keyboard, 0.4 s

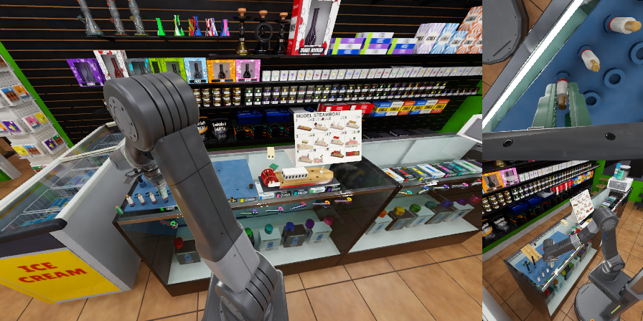R -333 522 473, 0 100 0, -81 0 59, 12. Head 4 36. Camera 579, 0 59 81, 100 0 0

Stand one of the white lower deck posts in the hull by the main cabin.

> r14 x6
